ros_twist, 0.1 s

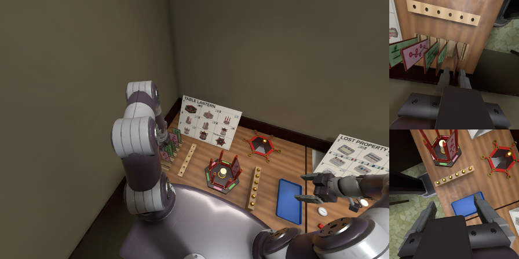R 358 -321 1132, 9 40 -91, 98 -21 0, 92. L 350 379 1002, 0 9 -100, -100 -1 0, 23. Base. Camera 9 29 1817, 53 23 -81, 39 -92 0

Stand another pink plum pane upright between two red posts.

right_twist: {linear: {x: 0.000, y: 0.000, z: 0.000}, angular: {x: 0.00, y: 0.00, z: 0.00}}
right_gripper: {position: 0.092}
left_twist: {linear: {x: -0.007, y: -0.005, z: -0.091}, angular: {x: 0.00, y: 0.00, z: 0.00}}
left_gripper: {position: 0.023}
cmd_vel: {linear: {x: 0.000, y: 0.000}, angular: {z: 0.00}}
